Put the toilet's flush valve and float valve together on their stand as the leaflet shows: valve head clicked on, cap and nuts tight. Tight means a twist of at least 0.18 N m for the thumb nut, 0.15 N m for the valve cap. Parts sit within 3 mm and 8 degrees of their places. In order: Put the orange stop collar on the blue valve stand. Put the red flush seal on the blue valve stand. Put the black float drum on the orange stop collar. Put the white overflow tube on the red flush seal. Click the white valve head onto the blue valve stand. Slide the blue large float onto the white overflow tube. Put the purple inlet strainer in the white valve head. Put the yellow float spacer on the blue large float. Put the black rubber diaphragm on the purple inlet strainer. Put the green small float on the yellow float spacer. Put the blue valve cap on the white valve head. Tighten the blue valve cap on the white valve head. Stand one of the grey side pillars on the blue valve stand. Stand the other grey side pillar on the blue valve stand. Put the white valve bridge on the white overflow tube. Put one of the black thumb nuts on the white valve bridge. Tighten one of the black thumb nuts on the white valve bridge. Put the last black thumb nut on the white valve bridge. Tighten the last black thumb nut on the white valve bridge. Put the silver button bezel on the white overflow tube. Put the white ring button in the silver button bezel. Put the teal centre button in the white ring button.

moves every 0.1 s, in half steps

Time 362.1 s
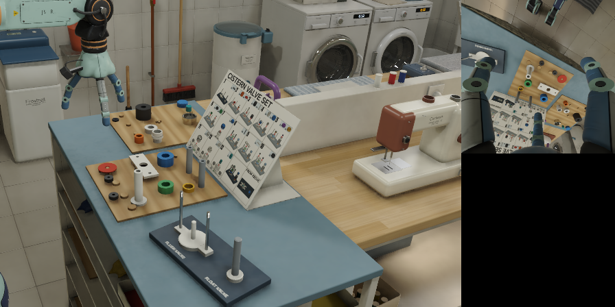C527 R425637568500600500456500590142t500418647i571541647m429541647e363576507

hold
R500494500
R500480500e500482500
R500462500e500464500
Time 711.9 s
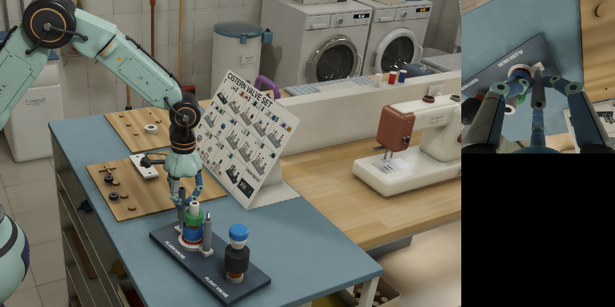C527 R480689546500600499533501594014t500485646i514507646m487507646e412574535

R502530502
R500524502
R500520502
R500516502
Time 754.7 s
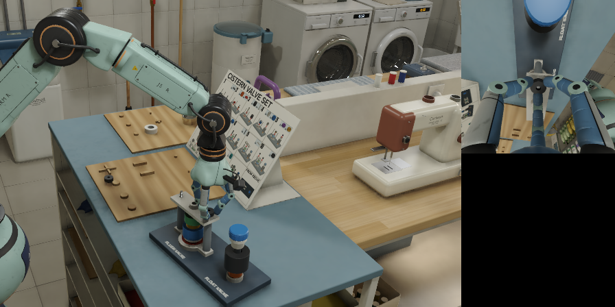C527 R498680524500600501403500476021t500482646i516510646m483510646e420580527

R500502500500510500500
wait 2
Rt499506498i490497496m511494495
Rt500502499i496499498m504497498
Rt500499500i501500500m499500500
Rt500497500i502502500m498501500
Rt500497500i502502500m497502500
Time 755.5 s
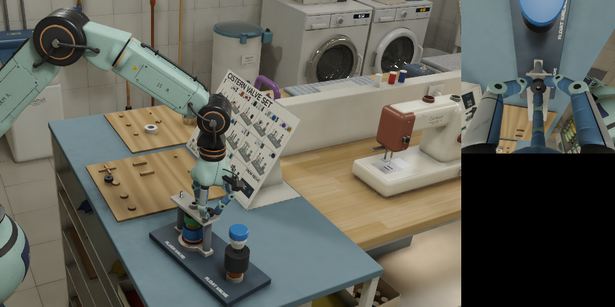C527 R498680524500600501402500479024t500481646i517510646m481511646e420580527

Rm498501500
Ri501501500m499500500
Rt500498500i502500500m501500500
R500500500500498500500t500498500
R500498500500492500500t500498500i502500501m500500501
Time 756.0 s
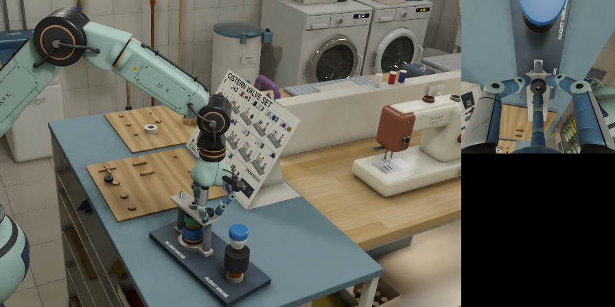C527 R498680524500600501402500479029t500478646i520511646m480512646e420580527

R500498502500484500500i501501501
R498498502500476500500
R498500502500466500500
R500500500500452500500
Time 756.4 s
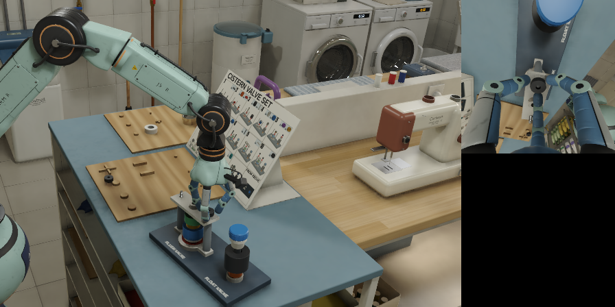C527 R498680525500600501408500461031t500477646i521512647m479512647e420580527

R500500498500438500500
R500500498500420500500
R500502500500404500500
R500500500500396500500
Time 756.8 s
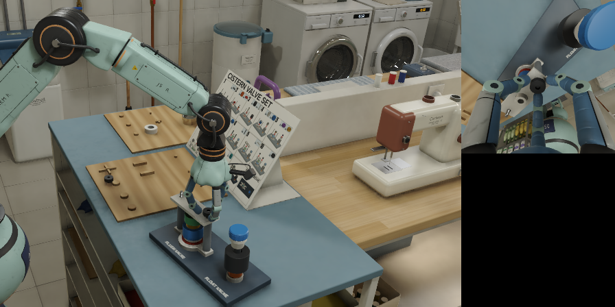C527 R498680524500600500437500422031t500476646i521512647m479512647e420580527

R498500500500396500500
R498500500500398500500
R500500500500396500500
R500500500500396500500
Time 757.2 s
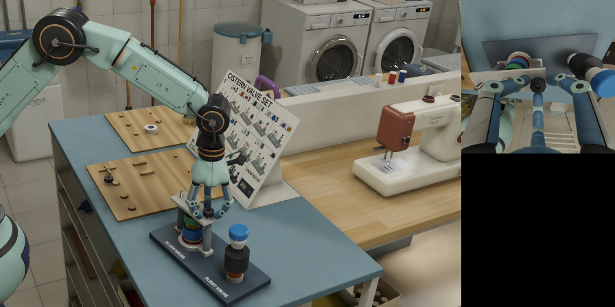C527 R498680525500600500521500402031t500476646i521512647m479512647e420580527

R500500500500398500500
R500500500500396500500
R500500498500396500500
R500500498500396500500
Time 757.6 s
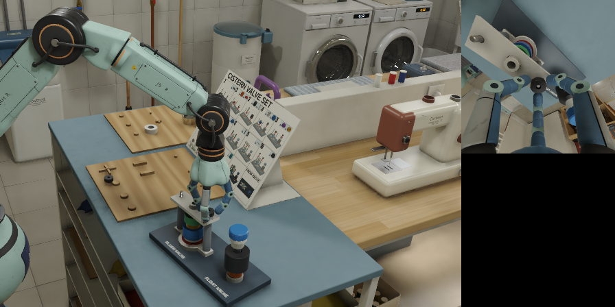C527 R498680525500600500584500446031t500476646i521512647m479512647e420580527

R500500500500396500500
R500500500500396502500
R500500500500396502500
R500500500500396500500
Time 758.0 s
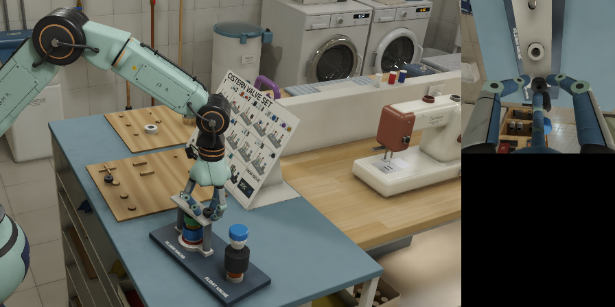C527 R498680525500600499598500521031t500476646i521512647m479512647e420580527

R500500500500396500500
R500500500500396500500
R500500500500396500500
R500500500500396500500
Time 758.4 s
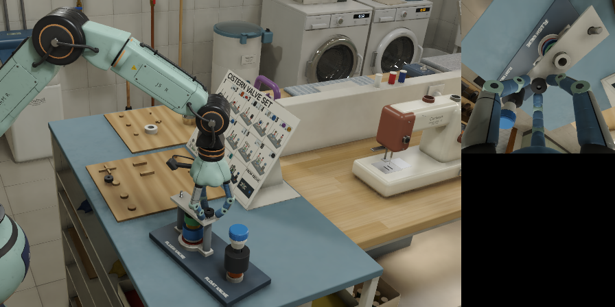C527 R498680524500600500554500584031t500476646i521512647m479512647e420580527

R500500502500396500500
R500500502500394500500
R500500500500396500500
R500500500500396500500
